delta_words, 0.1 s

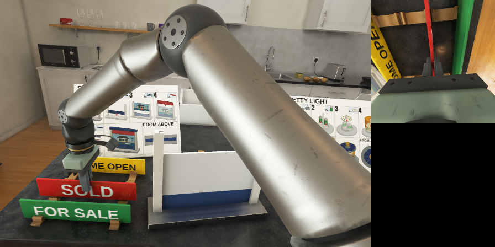R -255 421 486, 0 100 0, 0 0 -100, 5. Camera 483, 3 40 92, 100 -6 0

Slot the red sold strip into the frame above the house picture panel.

R right 2 up 29 away 1 cw 1 close 5
